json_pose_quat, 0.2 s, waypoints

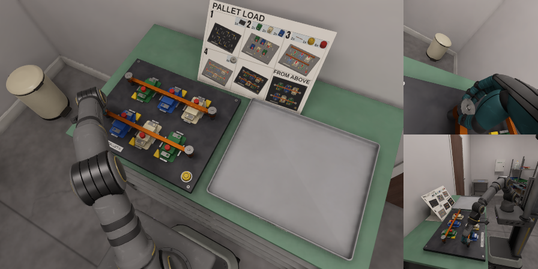R 409 482 77, -1 0 -100, 58 82 0, 21, tips 10 22 104, 22 54 105, 6 56 105. Base. Camera 162 -118 869, 36 26 -90, 47 -88 -7
{"arm": {"position": [0.409, 0.482, 0.077], "rotation": [0.004, -0.302, -0.953, -0.001], "gripper": 0.021, "thumb": [0.010, 0.022, 0.104], "index": [0.022, 0.054, 0.105], "middle": [0.006, 0.056, 0.105]}, "base": [0.000, 0.000, 0.000]}

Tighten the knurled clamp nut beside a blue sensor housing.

{"arm": {"position": [0.410, 0.481, 0.077], "rotation": [-0.002, -0.528, -0.849, -0.001], "gripper": 0.006, "thumb": [0.017, 0.041, 0.098], "index": [0.018, 0.041, 0.101], "middle": [0.005, 0.043, 0.100]}, "base": [0.000, -0.001, 0.000]}
